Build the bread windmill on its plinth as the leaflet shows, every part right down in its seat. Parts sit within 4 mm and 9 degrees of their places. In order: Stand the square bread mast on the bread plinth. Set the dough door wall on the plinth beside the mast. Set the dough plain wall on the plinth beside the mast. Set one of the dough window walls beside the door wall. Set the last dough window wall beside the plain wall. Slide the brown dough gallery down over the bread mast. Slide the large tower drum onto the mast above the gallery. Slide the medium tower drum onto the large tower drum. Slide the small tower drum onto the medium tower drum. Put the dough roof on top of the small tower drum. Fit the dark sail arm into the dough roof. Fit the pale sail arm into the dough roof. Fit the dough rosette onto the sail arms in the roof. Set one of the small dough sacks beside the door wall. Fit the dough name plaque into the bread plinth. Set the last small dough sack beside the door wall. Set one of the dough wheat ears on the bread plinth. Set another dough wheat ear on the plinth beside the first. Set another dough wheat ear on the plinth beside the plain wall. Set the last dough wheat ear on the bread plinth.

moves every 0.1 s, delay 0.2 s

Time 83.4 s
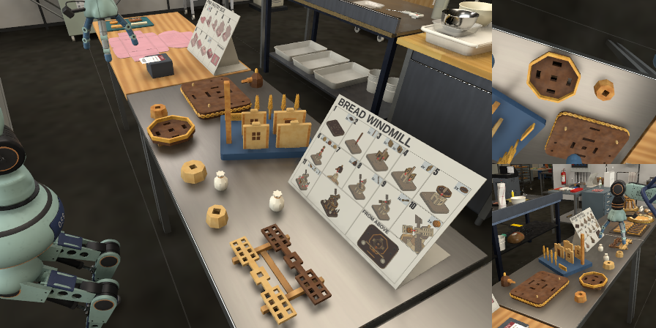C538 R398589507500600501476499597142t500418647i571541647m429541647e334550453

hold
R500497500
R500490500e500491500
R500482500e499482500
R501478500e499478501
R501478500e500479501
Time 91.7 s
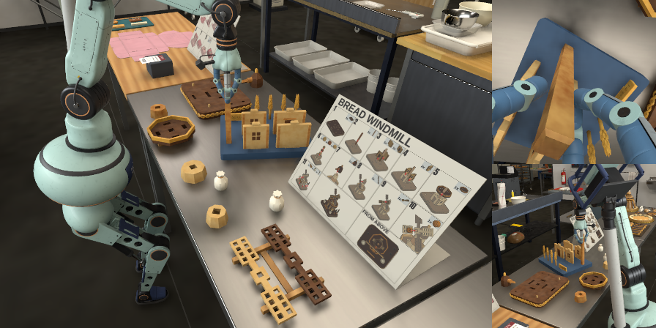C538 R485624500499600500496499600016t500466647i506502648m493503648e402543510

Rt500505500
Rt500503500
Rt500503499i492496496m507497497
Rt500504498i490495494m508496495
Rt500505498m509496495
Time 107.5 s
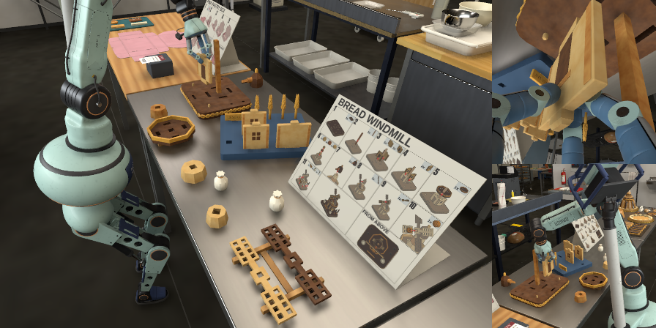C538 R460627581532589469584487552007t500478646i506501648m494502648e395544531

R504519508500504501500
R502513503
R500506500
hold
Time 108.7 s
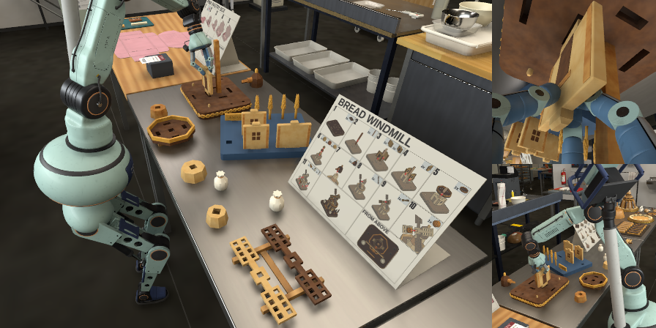C538 R461642587529590466591486539007t500478646i506501648m494502648e401549542

R500502500
R500503500
R500504500
R500508500
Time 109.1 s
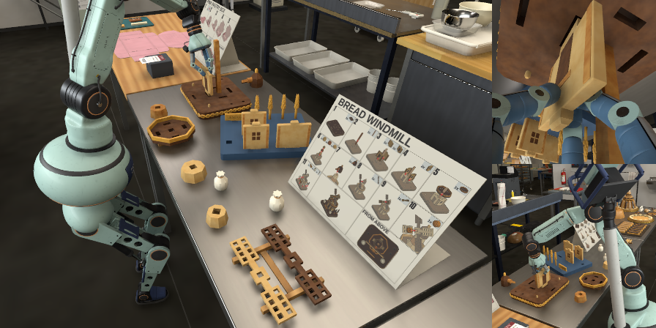C538 R461642587530590467591484539007t500478646i506501648m494502648e401549541

R500511500
R500509500
R500505500
R499502500
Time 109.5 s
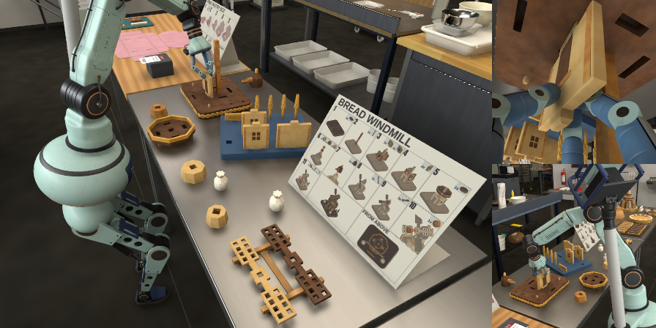C538 R461646587530590467591484539007t500478646i506501648m494502648e402550543

hold
R500500500
hold
R500501500t500498499i501503500m499502500
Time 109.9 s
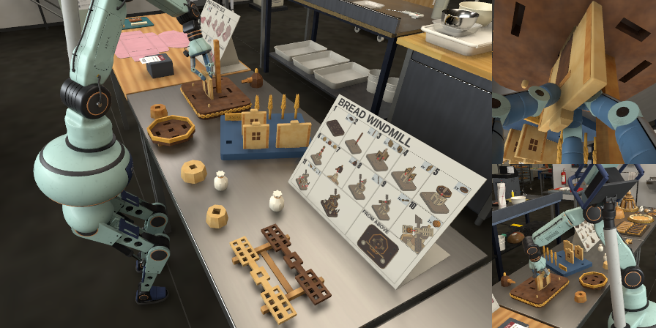C538 R461647587530590467591484539006t500478646i506501648m494502648e402550543

hold
Rt500498499m499502500
Rt500497500i501502500m499502500
Rt500496500i501502500m499502500
Rt500495501m498501500
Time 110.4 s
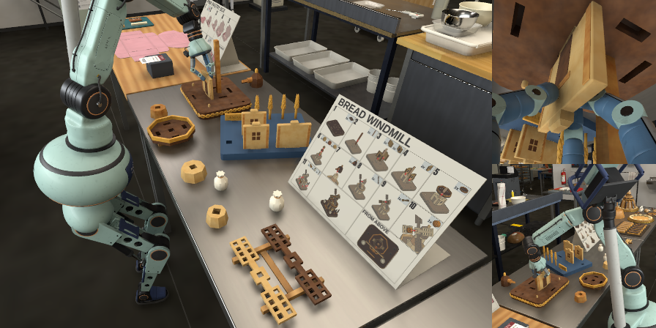C538 R461647587530590467591485539011t500476645i507503648m493504648e402550543

Rt500495501i502501500m498501500
Rt500495501i502501500
Rt500495501m498501500
Rt500495500i502501500
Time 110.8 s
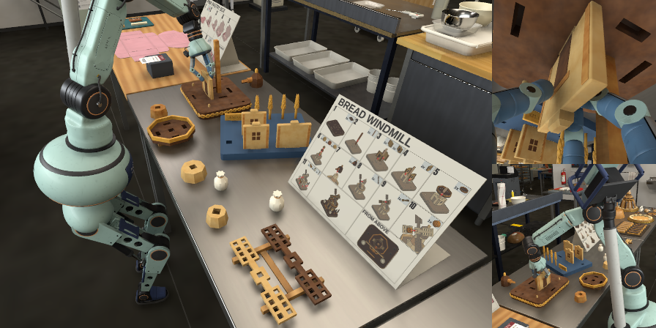C538 R461647587530590467591485539017t500471646i508505648m491505648e402550543

Rt500496500m498501500
Rt500496500i502501500
Rt500495500m498501500
Rt500495500i501501499m499500499
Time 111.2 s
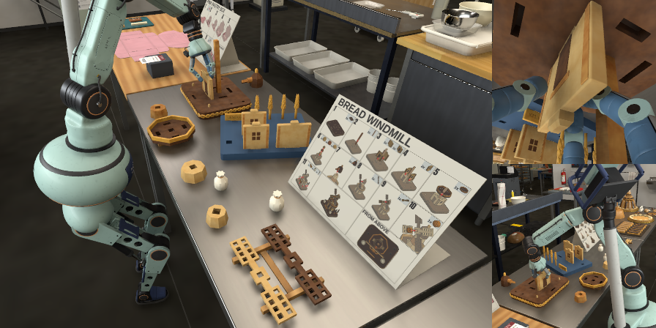C538 R461647587530590467591485539024t500465646i511506648m489506648e402550543

R501498500t500496500
R502494500m500500499
R501486500
R499478499
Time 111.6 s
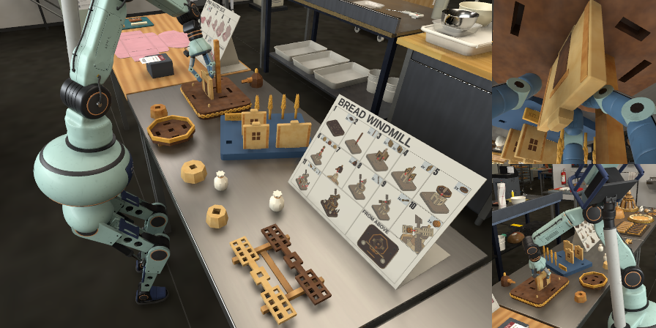C538 R461647587530590467591485539029t500459647i512507647m488506647e402550543

R492471492501502499500
R487467482502505498500
R495468467504508496500
R508473455505511494500
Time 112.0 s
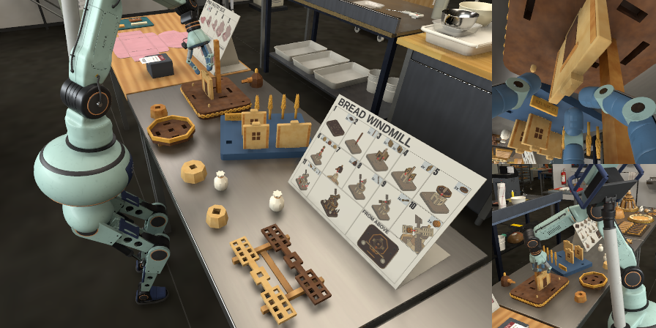C538 R459636585530590467591483537030t500459647i512507647m488507647e399547539

R521482450506513494500
R530490451506513494500
R535495453506514494500
R537498454507515493500
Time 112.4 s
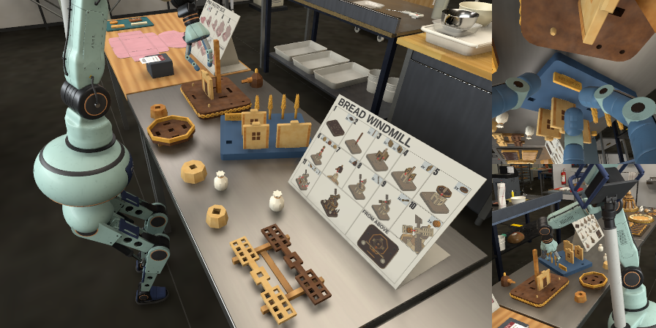C538 R464626566532590470594473519030t500459647i512507647m488507647e392541524

R539500454508515492500
R539502455508515493500
R541503456508516493500
R542505456508516492500
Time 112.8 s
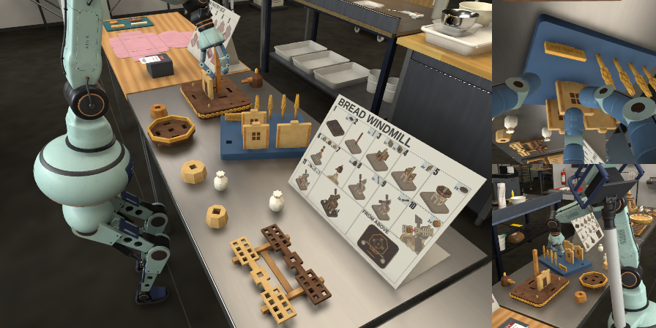C538 R481625546534590473593463494030t500459647i512507647m488507647e390540518

R543506456509517492500
R542506458510518492500
R543508458510519492500
R543508458511520491500
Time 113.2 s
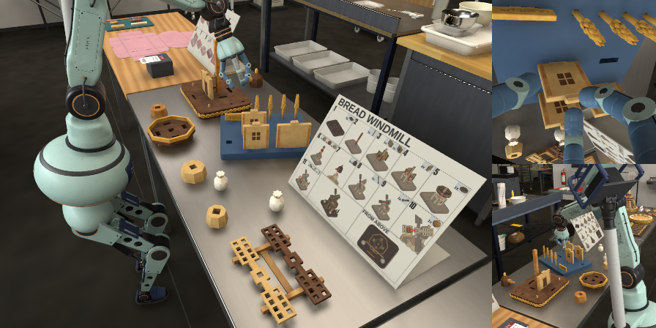C538 R499627526537590476583457466030t500459647i512507647m488507647e396542518

R544509458512521491500
R543509459513521491500
R542510460514523491500
R538510464514523492500
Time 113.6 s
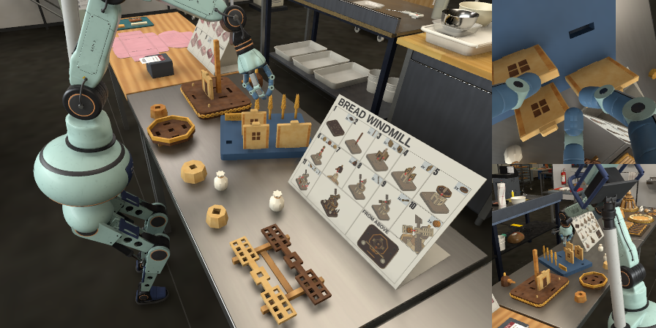C538 R517630508541589480562457435030t500459647i512507647m488507647e408546516

R534509468514522493500
R529508472514521493500
R522507477515523492500
R515505483514522493500
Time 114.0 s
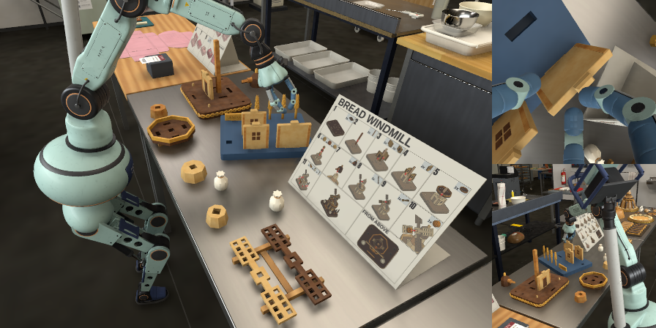C538 R533634493544588484531469410030t500459647i512507647m488507647e421554510

R507503491508513496500
R502500498503504498500
R500500500
hold
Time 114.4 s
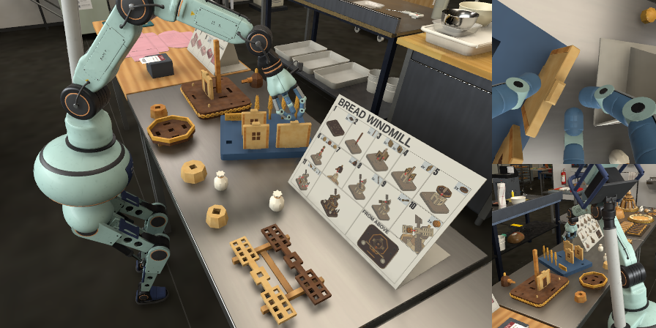C538 R539635487547587487506483402030t500459647i512507647m488507647e426558507

R500502500t500505500i495497500m505498500
R500509499
R500517498t500505500m505497500
R500520498t500505500i495497500m505497500
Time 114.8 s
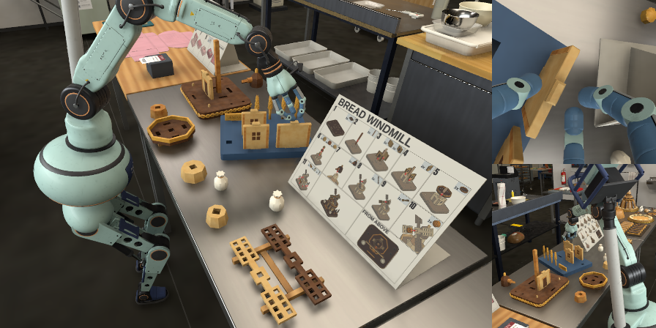C538 R539636487548587487505483402026t500461647i510506647m490506647e426558506

R500519499t500505500i496497500m504497500
R500515500t500505500
R500513501t500505500
R500509501t500505500
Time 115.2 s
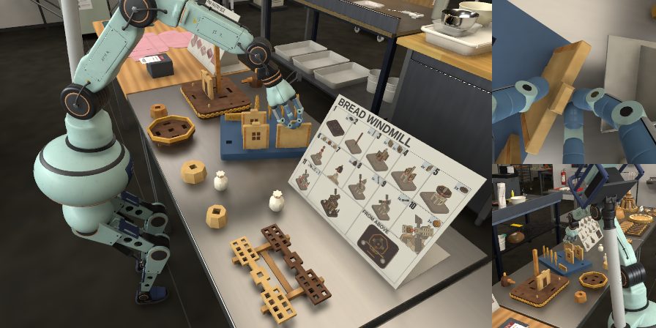C538 R539644486548587487505483402016t500467647i507503648m493503648e428559506

R500507502t500505500
R500503502t500505500
Rt500505500
R500500501t500505500
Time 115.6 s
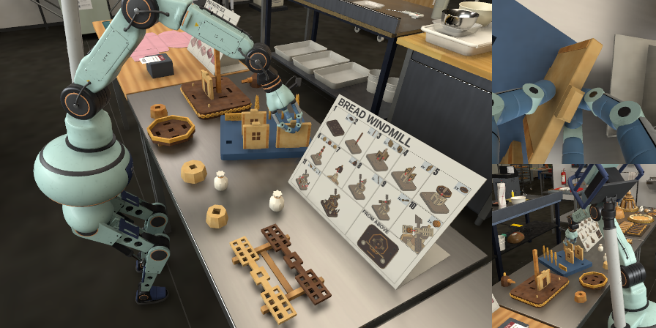C538 R539648486547587487505483402011t500473647i507502648m493502648e429560506

Rt500501500i495499498m505499498
Rt500504498i491496495m509496495
Rt500505498i489495494m511495494
Ri489494494m511495494
Rt500505498i489495494
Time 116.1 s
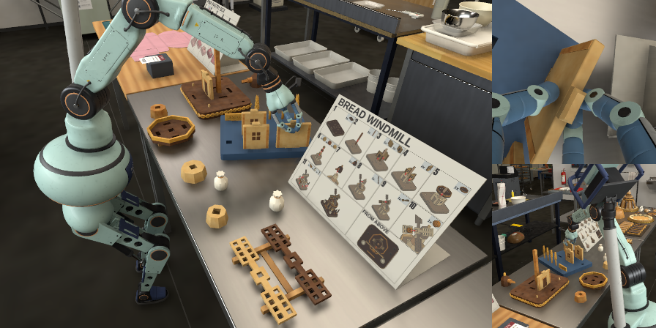C538 R539648487548587487505483402008t500477646i506502648m494502648e429560506

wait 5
R500499500
R500497500
R500495500
R500491500
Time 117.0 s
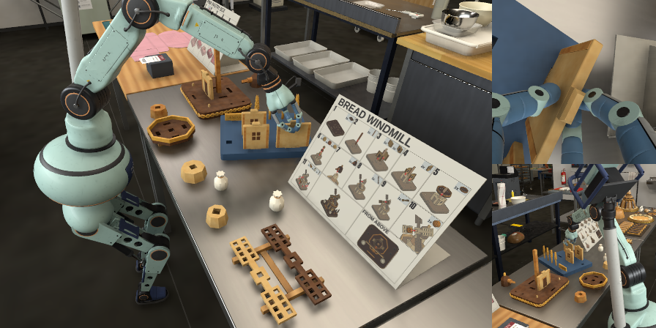C538 R539648487548587487505483402007t500478646i506501648m494501647e429560506

R500487500
R499480500
R499476500
R499483500
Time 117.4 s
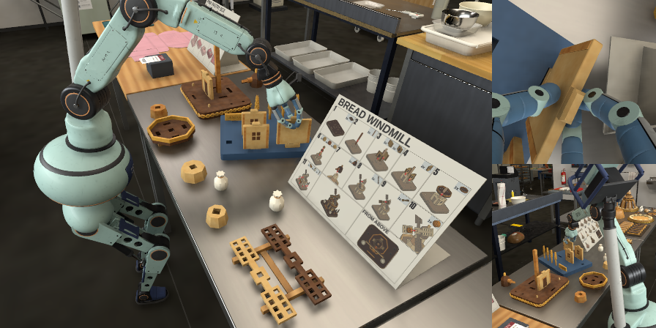C538 R539643487548587487506483402007t500478646i506501648m494501647e428559506

hold
hold
hold
hold
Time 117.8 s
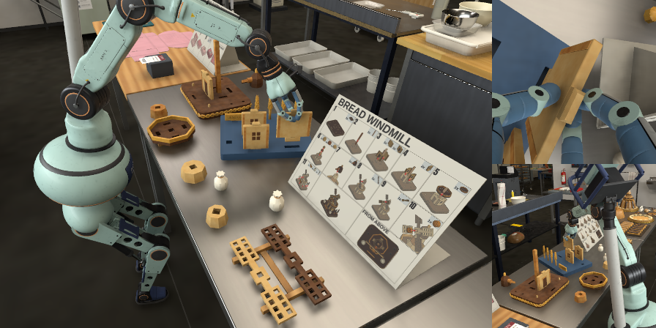C538 R538638487548587487506483402007t500478646i506501648m494501647e426558507

R494488490500494500500
R487475481500488501500
R481466477500481501500
R478464478500476501500
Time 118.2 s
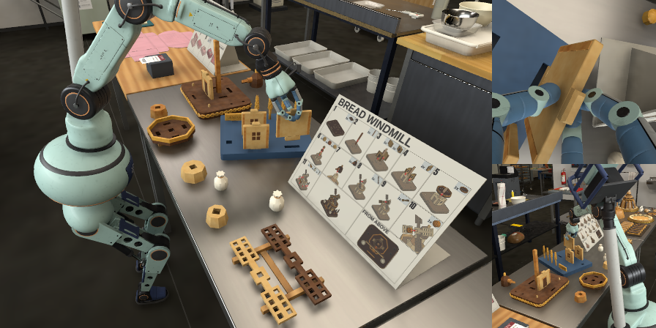C538 R537635484548587490511482402007t500478646i506501648m494501647e425557506

R477465484500471502500
R476468492500466503500
R476473500501463503500
R478479508501462502500
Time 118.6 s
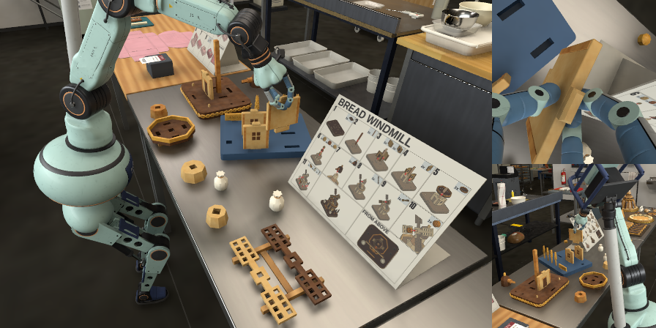C538 R527620476547588508548482414007t500478646i506501648m494501647e418552501

R480485515501461502500
R480489520501460503500
R482493523501461503500
R483496527501460503500
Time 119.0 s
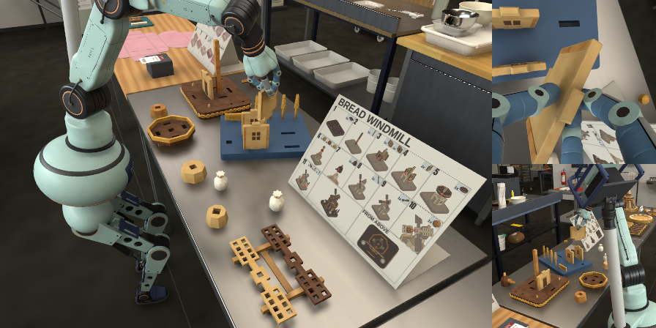C538 R518611481533589531587484453007t500478646i506501648m494501647e417552497

R484499531500460503500
R485501534500460503500
R485503537501460503500
R486505538501461503500
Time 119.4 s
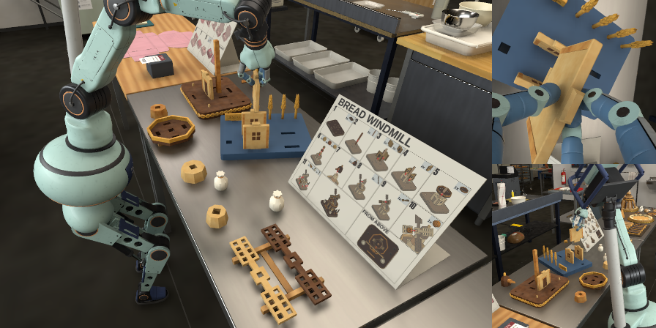C538 R510610494507590543599487511007t500478646i506501648m494501647e423556496

R486506540501461502500
R487507541501461502500
R488508542500462502500
R488510543500462502500
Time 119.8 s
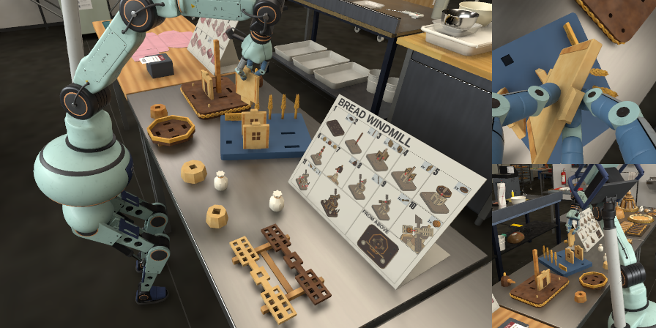C538 R503612511480589540576488564007t500478646i506501648m494501647e430561501

R488510544501462502500
R488511545501462502500
R488511545500462502500
R488511545500462501500
